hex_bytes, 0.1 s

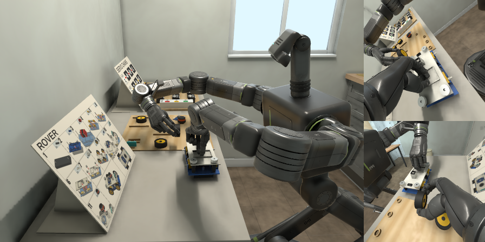R -28 461 1045, 70 71 4, 6 0 -100, 48, tips 14 16 124, 24 78 125, 7 79 125, -10 43 56, -22 42 51. L 70 471 864, 0 100 0, 7 0 -100, 3, tips 15 -38 123, 24 -55 125, 6 -57 125, -10 -40 66, -22 -39 60. Base. Camera 551, 0 38 93, 100 0 0

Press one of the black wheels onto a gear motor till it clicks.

7C59507E7800800800A75800800800800800800800800800800800800800800800803802806800800800F608017DD7F88008008008008008008017FE7F3800800800800800800
